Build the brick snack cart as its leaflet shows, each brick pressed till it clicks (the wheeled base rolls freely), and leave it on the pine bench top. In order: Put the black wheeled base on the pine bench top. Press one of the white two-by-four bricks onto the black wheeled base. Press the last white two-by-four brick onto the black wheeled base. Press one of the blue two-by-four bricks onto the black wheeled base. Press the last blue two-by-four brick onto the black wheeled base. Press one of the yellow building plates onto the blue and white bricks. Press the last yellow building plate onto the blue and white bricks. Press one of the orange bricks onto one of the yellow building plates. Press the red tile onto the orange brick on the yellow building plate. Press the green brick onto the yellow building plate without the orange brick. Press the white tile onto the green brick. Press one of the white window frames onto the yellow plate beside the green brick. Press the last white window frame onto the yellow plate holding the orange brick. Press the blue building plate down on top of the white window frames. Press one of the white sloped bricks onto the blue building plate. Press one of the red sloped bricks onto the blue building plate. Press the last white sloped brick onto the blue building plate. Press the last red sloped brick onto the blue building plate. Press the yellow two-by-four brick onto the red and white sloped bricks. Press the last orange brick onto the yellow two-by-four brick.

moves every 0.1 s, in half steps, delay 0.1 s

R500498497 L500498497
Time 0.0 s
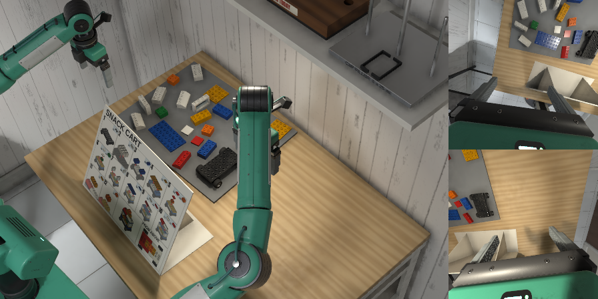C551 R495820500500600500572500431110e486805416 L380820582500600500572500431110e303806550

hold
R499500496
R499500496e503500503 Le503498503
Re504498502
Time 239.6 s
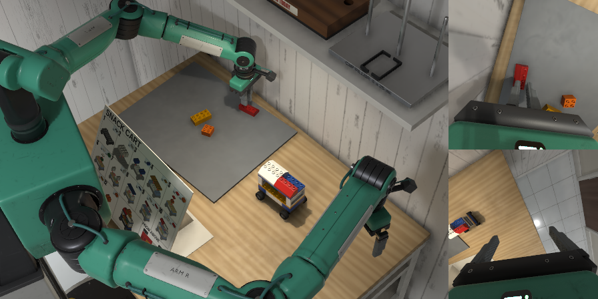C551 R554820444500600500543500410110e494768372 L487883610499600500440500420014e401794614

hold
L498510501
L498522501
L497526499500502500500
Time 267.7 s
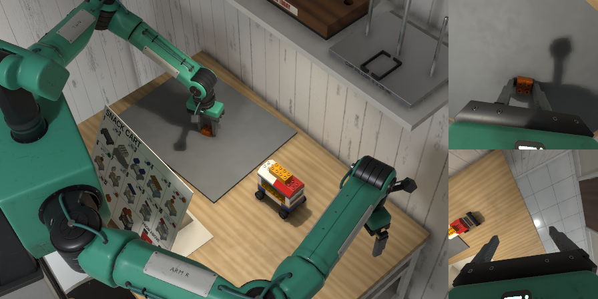C551 R554820444500600500543500410110e494768372 L455893589500600500410499544042e382791623

L497502499
hold
hold
L499498498499500498460
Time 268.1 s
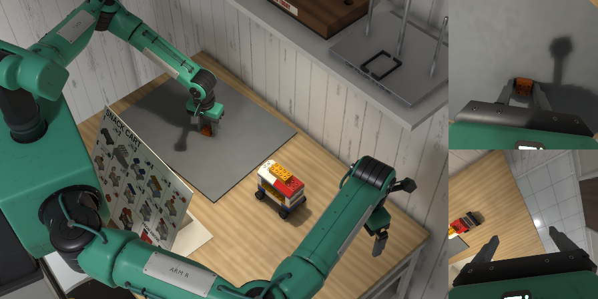C551 R554820444500600500543500410110e494768372 L455893589500600500410500544042e382792623

L499498498499500498460
L497498499500500500460
hold
hold
hold
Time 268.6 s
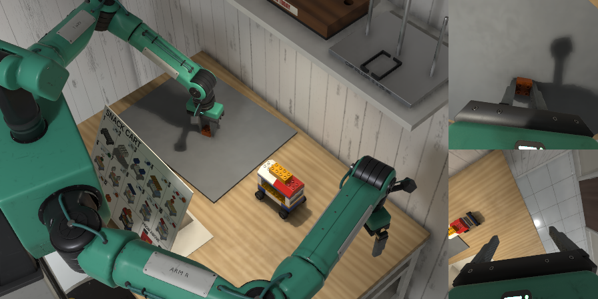C551 R554820444500600500543500410110e494768372 L455893589500600500410500544030e382792623

L504480491
L512460480502502499500
L525446466502506499500e530478492
L536442453500508500500e545474486
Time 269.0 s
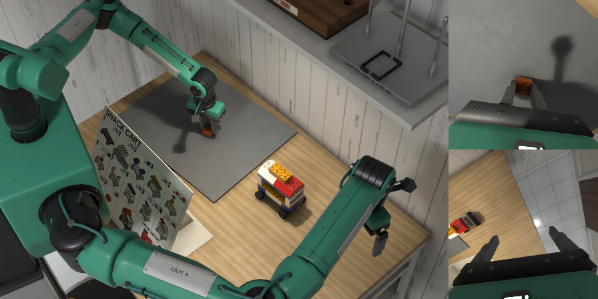C551 R554820444500600500543500410110e494768372 L457888586500600501411500545030e383791623

L544440439498510501500
L549440432500510500500
L553442430500510500500
L556446428500510500500
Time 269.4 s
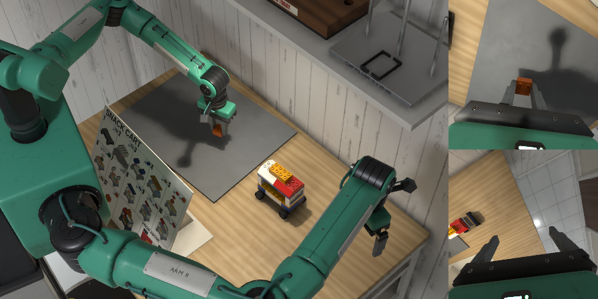C551 R554820444500600500543500410110e494768372 L467876573500600501414500551030e393786620

L560448426500510500500e576484456
L556452423500512500500e574482452
L556452428499512498500e566482454
L557454430499512498500
